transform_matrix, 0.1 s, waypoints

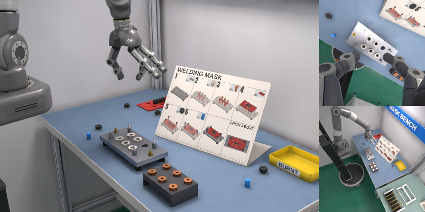R 479 -53 289, 9 0 -100, 44 -90 4, 49, tips 0 -37 176, 30 124 157, 0 35 178, -30 123 158. Base. Camera -346 -1154 685, 62 70 -36, 74 -67 -3
matrix: 0.894 0.439 0.088 0.479 0.441 -0.897 -0.003 -0.053 0.077 0.042 -0.996 0.289; gripper: 0.049; thumb: 0.000 -0.037 0.176; index: 0.030 0.124 0.157; middle: 0.000 0.035 0.178; ring: -0.030 0.123 0.158
base: 0.000 0.000 0.000

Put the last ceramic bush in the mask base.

matrix: 0.927 0.355 0.120 0.564 0.359 -0.933 -0.016 -0.034 0.106 0.058 -0.993 0.329; ring: -0.030 0.126 0.156
base: -0.001 0.000 0.000
